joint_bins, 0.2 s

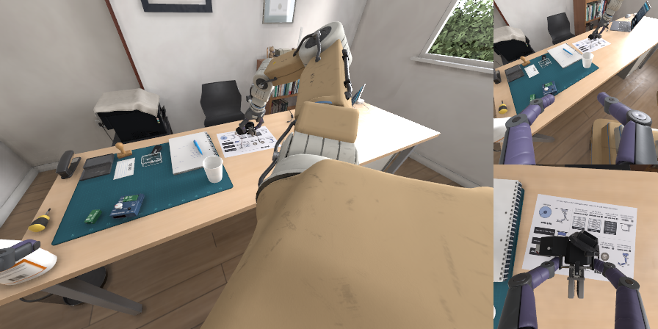R joints 4 113 -35 81 -39 11 -137, 306 -758 114, 31 -30 -90, -70 -71 0, 45, tips 0 -30 146, 0 32 146. L joints 143 22 -126 115 -1 13 -147, 375 -48 329, 14 -81 -58, -99 -17 -2, 67, tips 0 42 145, 0 -42 146. Torso joints 394. Camera 62 -81 529, 27 -69 -67, -93 -36 0

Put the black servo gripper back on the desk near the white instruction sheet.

102 115 154 116 127 123 125 61 128 128 128 128 128 128 128 128 128 128 128 128 128 137 128 128 128 128 128 128 128
